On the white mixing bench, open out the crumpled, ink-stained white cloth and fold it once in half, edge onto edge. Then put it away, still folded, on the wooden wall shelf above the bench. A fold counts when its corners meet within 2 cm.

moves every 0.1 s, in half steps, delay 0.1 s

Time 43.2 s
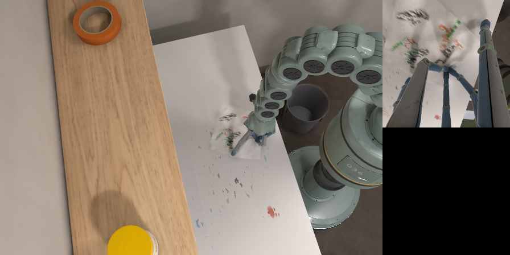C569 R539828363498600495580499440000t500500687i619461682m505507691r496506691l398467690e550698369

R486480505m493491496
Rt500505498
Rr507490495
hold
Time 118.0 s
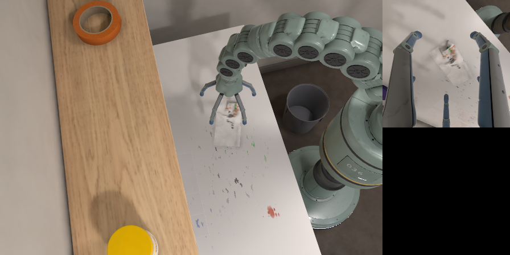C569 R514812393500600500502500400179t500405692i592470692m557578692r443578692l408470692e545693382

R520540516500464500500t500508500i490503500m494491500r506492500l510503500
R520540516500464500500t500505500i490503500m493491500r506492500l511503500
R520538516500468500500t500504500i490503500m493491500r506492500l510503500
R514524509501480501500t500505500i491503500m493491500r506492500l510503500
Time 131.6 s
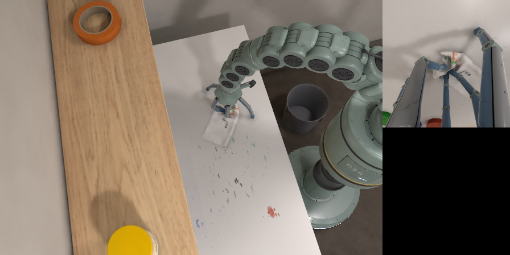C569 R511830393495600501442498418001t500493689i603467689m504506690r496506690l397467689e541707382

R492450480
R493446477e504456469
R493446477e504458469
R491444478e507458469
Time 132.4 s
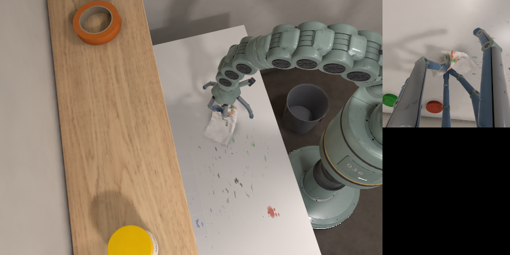C569 R509814387495600501442498418001t500493689i602467689m504506690r496506690l397467689e543694374

hold
hold
hold
R496464487
R490428474
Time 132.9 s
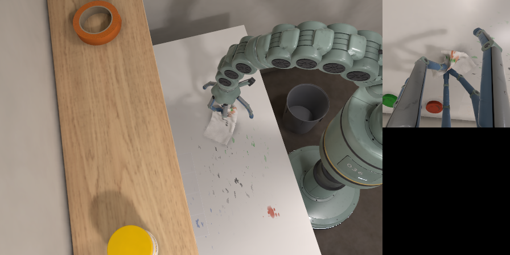C569 R509813386495600501442498418001t500493689i602467689m504506690r496506690l397467689e544692373

R487410468
R486412470
R486412470
R486412467500498500500
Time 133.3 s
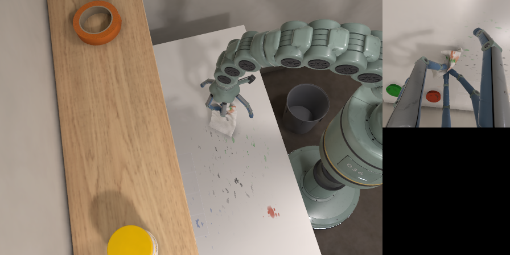C569 R506795380495600502442498418001t500493689i602467689m504506690r496506690l397467689e548679366

R493422463501488501500
R497430462503476503500
R505438458504468504500
R508442455504464504500
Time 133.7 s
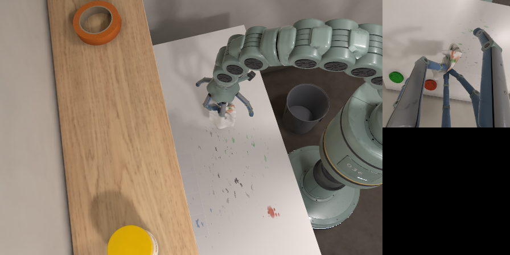C569 R505780373493600503450499414001t500493689i602467689m504506690r496506690l397467689e552671360

R509442454505462506500
R511444455505460506500
R513446455505460506500
R511444455504462507500
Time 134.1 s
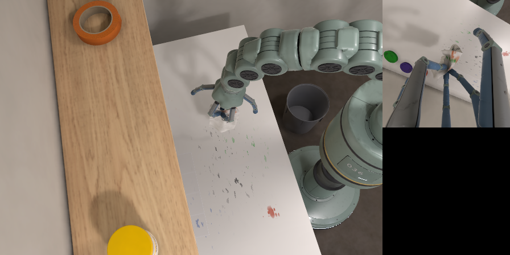C569 R507767363486599504478501402001t500494689i602467689m504506690r496506690l397467689e562660351

R511444455504462507500
R509444457505462506500
R511446455504462504500e538470473
R512446454504460504500e538472476
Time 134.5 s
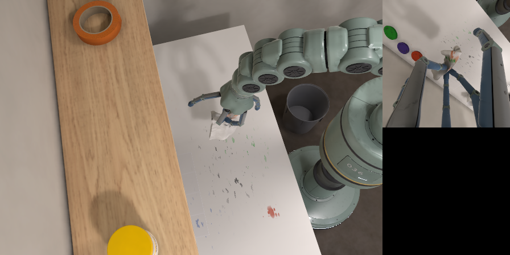C569 R508755353479598503506504400001t500494689i602467689m504506690r496506690l397467689e571652345

R511444455505460506500e539472483
R509444457505462506500e537472488
R509444457505462506500
R509442454507462507500
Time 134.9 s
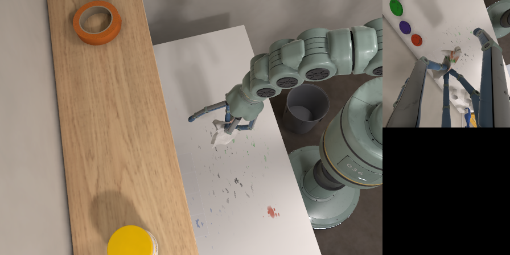C569 R510743344474597501533509406001t500494689i602467689m504506690r496506690l397467689e580646342

R512436448509464510500
R514434444512466513500
R514432444513468515500
R514432444516468515500
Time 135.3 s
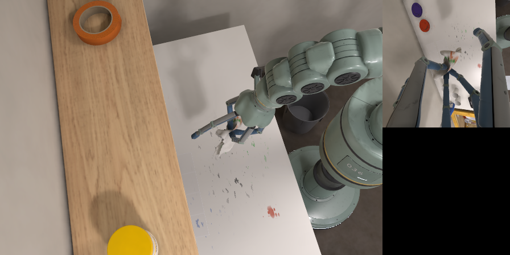C569 R512730333466594501555520419001t500494689i602467689m504506690r496506690l397467689e591641336

R514432444516466515500
R512432443513466515500
R512430445513466515500
R512430445513468515500
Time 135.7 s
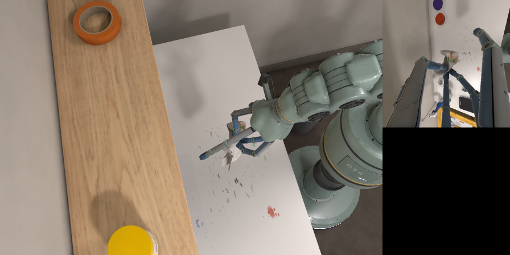C569 R515715321455589502569536437001t500494689i602467689m504506690r496506690l397467689e602637330

R514434444515468513500
R515436445516466515500e541490476
R514434447516466515500
R512436448513468515500
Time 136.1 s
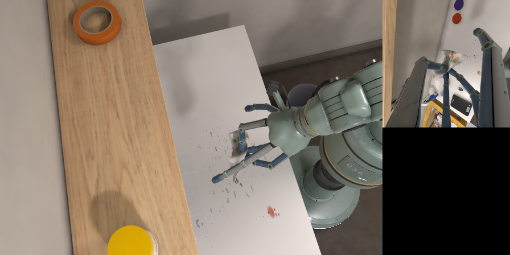C569 R517701310446584500577550461001t500494689i602467689m504506690r496506690l397467689e610635325

R506458468507480510500
R502486490
hold
hold
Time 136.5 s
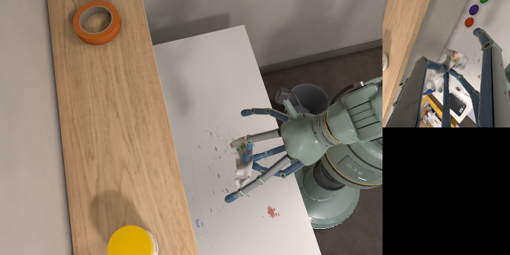C569 R518693304441581497578556472001t500494689i602467689m504506690r496506690l397467689e613634324

hold
hold
hold
R500498500
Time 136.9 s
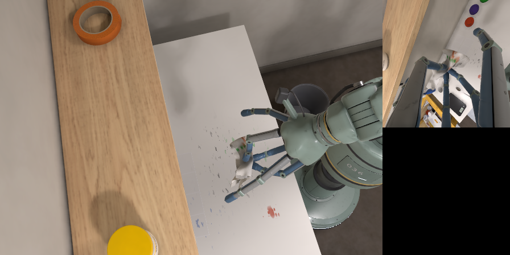C569 R518693304441581497578556472001t500494689i602467689m504506690r496506690l397467689e613634325

R500490500e500488497
R500478500e500476497
R500466500e499464499
R500456500e497458500
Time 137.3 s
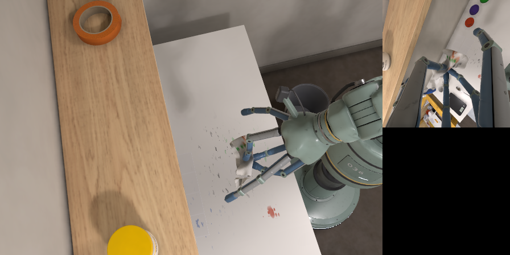C569 R518690304441581497578556472001t500494689i602467689m504506690r496506690l397467689e613629324

R500446500e497454500
R500448500e497454500
R500454500e497456500
R500458500e499458501
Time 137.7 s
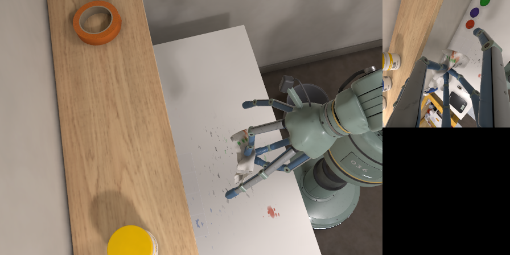C569 R518679304441581497578556472001t500494689i602467689m504506690r496506690l397467689e612620324

R500460500e500460500
R500462500e499460499
R500460500e499458499
R500458500e500456500
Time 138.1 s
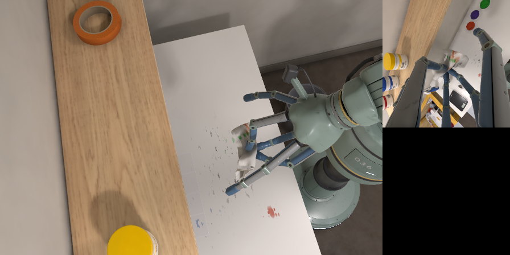C569 R518671304441581497578556472001t500494689i602467689m504506690r496506690l397467689e612611324

R500456500e500456500
R500456500e500456500
R500458500e500456500
R500458500e500456500
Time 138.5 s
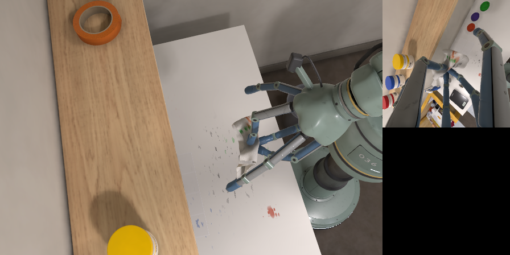C569 R518662304441581497578556472001t500494689i602467689m504506690r496506690l397467689e613602324

R500458500e500456500
R500456500e499456499
R500454500e499456499
R500460500e500458500
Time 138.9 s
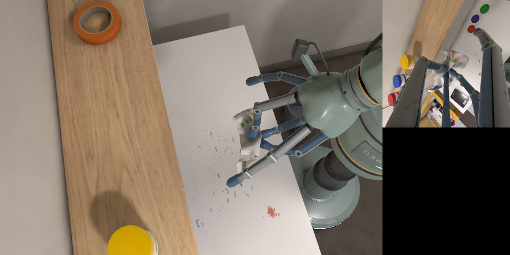C569 R518652304441581497578556472001t500494689i602467689m504506690r496506690l397467689e613593324

R500472500e501460499
R500484500e501476499
hold
hold
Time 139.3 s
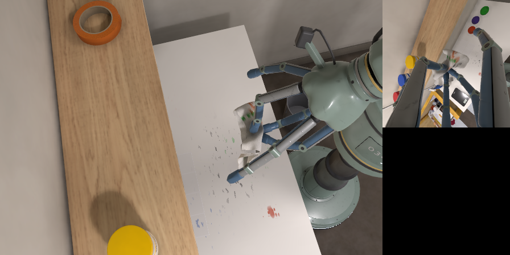C569 R518647304441581497578556472001t500494689i602467689m504506690r496506690l397467689e613588324

hold
hold
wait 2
R470494484501502504500
R438488467501506507500
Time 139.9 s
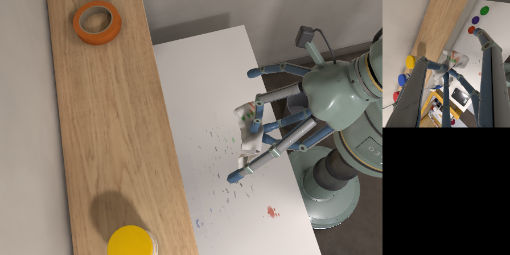C569 R517647303441581497578556472001t500494689i602467689m504506690r496506690l397467689e611588323

R418486458501508510500
R417488459499508511500
R422488463498506513500
R421490464499506514500
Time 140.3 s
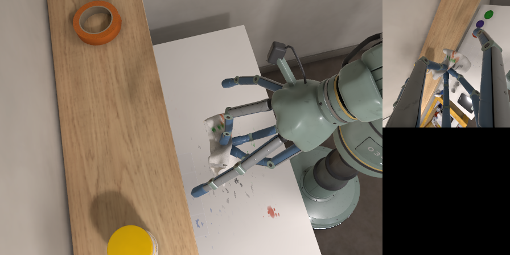C569 R501644296436577502573561468001t500494689i602467689m504506690r496506690l397467689e596592315

R419498468498512513500
R421502472494516511500
R423506478491518511500
R422512482491520511500
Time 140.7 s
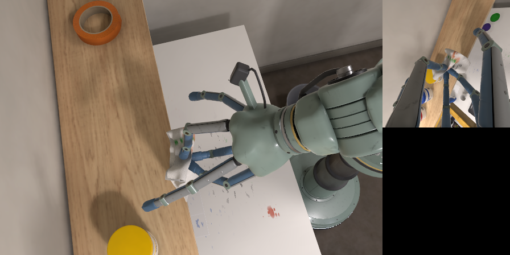C569 R485643290432573507565565460001t500494689i602467689m504506690r496506690l397467689e580601308

R423516489491520511500e422556479
R429520497490520509500e427556483
R441526513481520503500e436544499
R449530525475520499500e448530515
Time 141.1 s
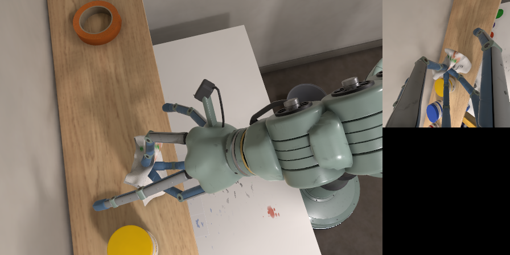C569 R469646289429570513554565447001t500494689i602467689m504506690r496506690l397467689e563613305

R454532536473520497500e461516528
R459536541472520496500
R464536544472520496500
R470532544472520496500
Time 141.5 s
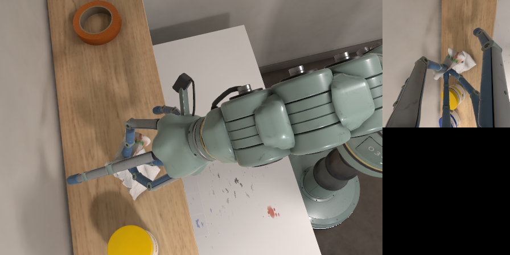C569 R460654296434574508547550427001t500494689i602467689m504506690r496506690l397467689e555616312

R481524542472522496500
R490524539475524493500
R494522538475526493500
R496520537475526493500
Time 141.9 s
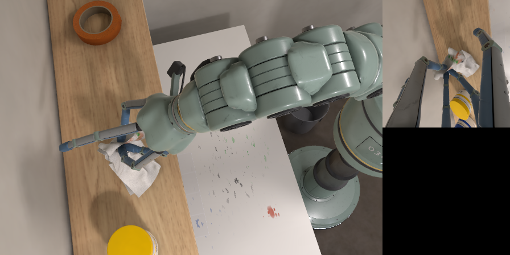C569 R457660305438578504535533412001t500494689i602467689m504506690r496506690l397467689e552616318

R501518540473528492500
R501518540475526490500
R498522540476526492500
R498522540476526492500
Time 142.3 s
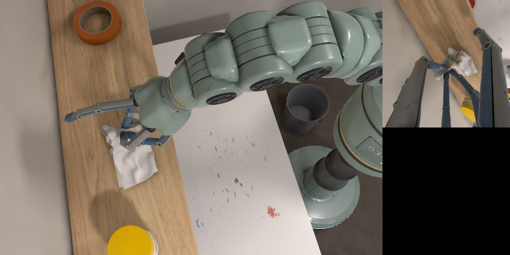C569 R457664313443582501518514403001t500494689i602467689m504506690r496506690l397467689e550615325

R500522541479524492500
R497526541482522492500
R493530539486520491500
R494530538488516492500
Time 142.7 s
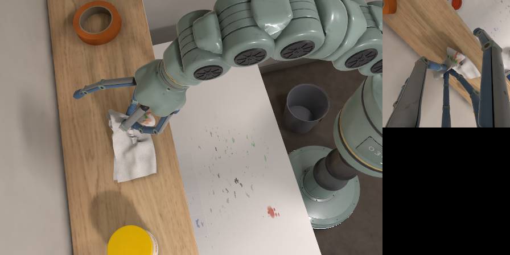C569 R457670321447585498501498400001t500494689i602467689m504506690r496506690l397467689e547617331

R493530536489516494500
R494528538489516494500
R493530536489516494500
R493530534490514492500
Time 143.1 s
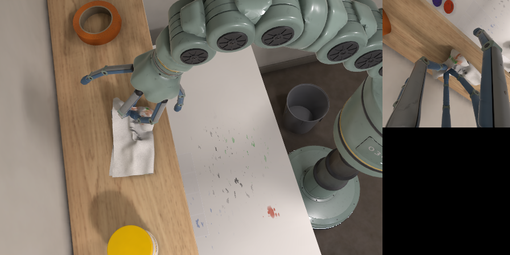C569 R456676329451587497490490401001t500494689i602467689m504506690r496506690l397467689e544621336

R496520522493510495500
hold
R500498500
hold
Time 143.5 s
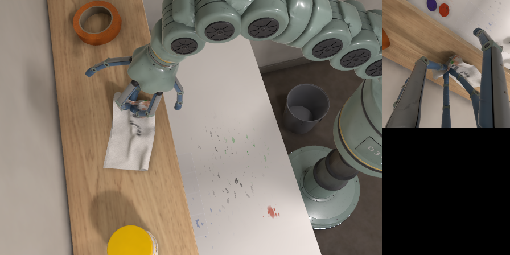C569 R455679333453588496483486402001t500494689i602467689m504506690r496506690l397467689e542623338

hold
hold
hold
hold
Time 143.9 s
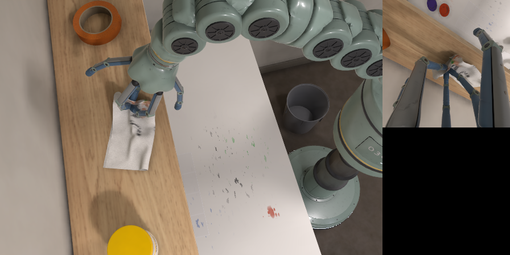C569 R455679333453588496484487402001t500494689i602467689m504506690r496506690l397467689e542623338

R501510499499512499500
R503520497499520499500
R504522496500516500500
R501518499
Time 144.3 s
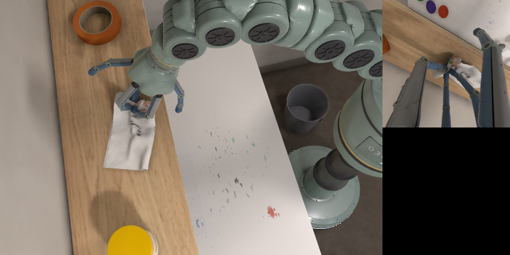C569 R455681333454589498476486404001t500494689i602467689m504506690r496506690l397467689e543623336

hold
hold
hold
hold
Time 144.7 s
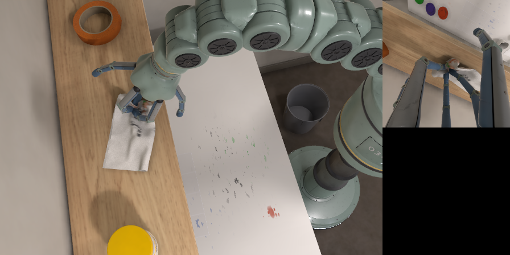C569 R456683332453588500474486405001t500494689i602467689m504506690r496506690l397467689e544622335

hold
Rt500511495m493491495r507490495
R497502503t500512495i501500500m493490495r508489495l499500499
Rt500508497i510497496m495494497r505493497l490497495
R496502501t500499500i519494489m500501500r500500499l477493487
R496502501t500490502i525492484m505507502r495507501l474492484
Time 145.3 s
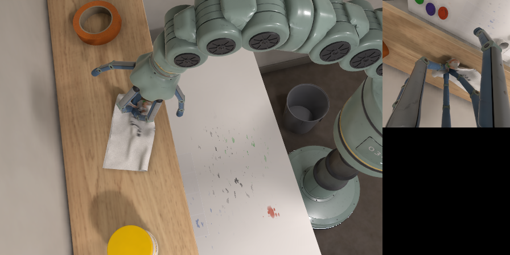C569 R455683333453588500474486405001t500494689i609465686m504506690r496506691l391465686e543622335

R496502501t500492503i519494487m504505502r496505501l478493484
R496502501t500489502i514496490m507510502r494508501l485495488
R496502501t500496501i509497492r498503500
R494502500t500490500i507498494m510513501r495506500
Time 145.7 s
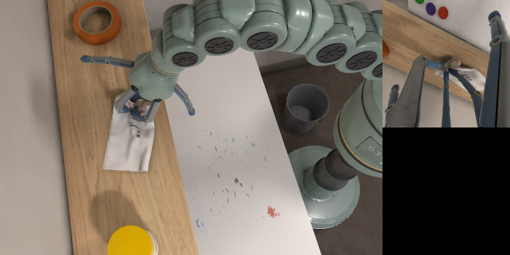C569 R455683333453588500474486405018t500484691i633457670m508511690r490513691l363456667e542624335

R494502500t500494500m507510502r499502500
R493502498t500488500m510514502r496506500
R494502500t500492501r498503500e491508505
R494502500t500491500m511515502r495507500e493506507
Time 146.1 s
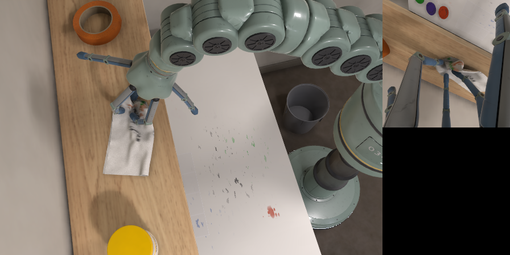C569 R454683333453588500474486405036t500474691i638455665m514520690r487518691l362455666e540626335

R494502500t500496500m510513502e491510502
R494502497t500491500m512517502r494508500
R492504497t500497500m510513502r497505500
R490504498t500494500m511515501r495507500
